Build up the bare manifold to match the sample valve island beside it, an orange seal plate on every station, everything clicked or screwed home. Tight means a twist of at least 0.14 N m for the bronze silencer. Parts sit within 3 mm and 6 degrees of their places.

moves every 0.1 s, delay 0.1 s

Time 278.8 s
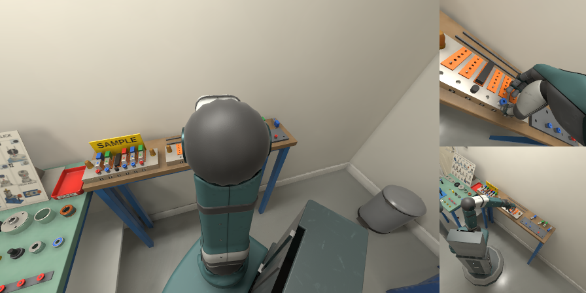C544 R487631390500600500491500600026t515526624i524567625m506567625e500533287 E447544

R521493508500506500500
R534501512500509500500
R547506517500512500500
R556509520500513500500t500501500
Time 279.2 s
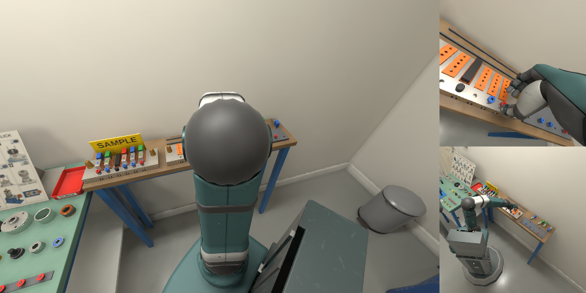C544 R495628393500600499499501600027t515525624i524567625m506568625e500533288 E447544

R562510521500514499500
R563509521500514499500
R559508519501512499500
R552508516501510499500
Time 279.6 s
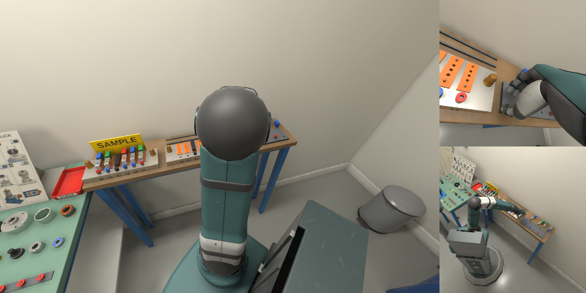C544 R518632402499600499518501598027t515526624i524567625m506568625e503534298 E447544

R541506512501507499500
R529504508500505499500
R516502504
hold
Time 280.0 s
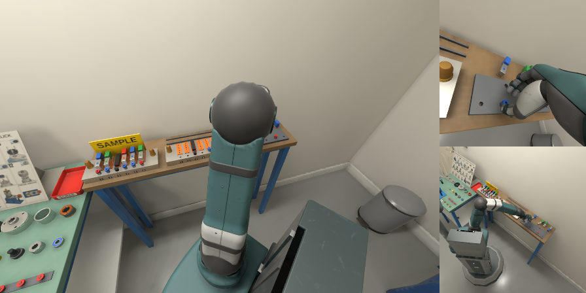C544 R534635407500600499529501596027t515526624i524567625m506568625e508536306 E447544

hold
R501500499
R501501499
R500506499501501500500
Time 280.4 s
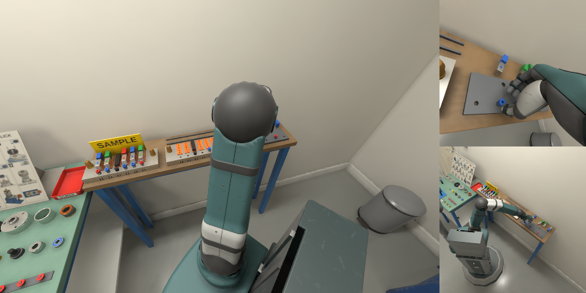C544 R536635407500600499529501596027t515526624i524567625m506568625e508537307 E447544

R499512499
R499515499
R499514499500500500500
R499508500
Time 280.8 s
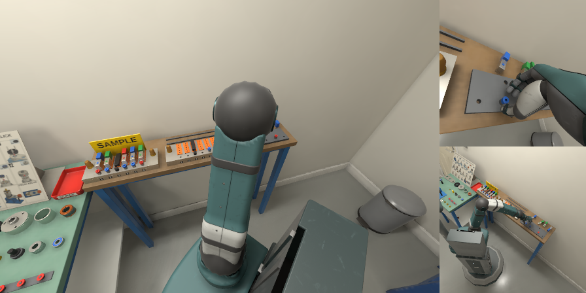C544 R536639407500600500530500595027t515526624i524567625m506568625e509537309 E447544

hold
R500500500
Rt500504500i500496500m500495500
hold
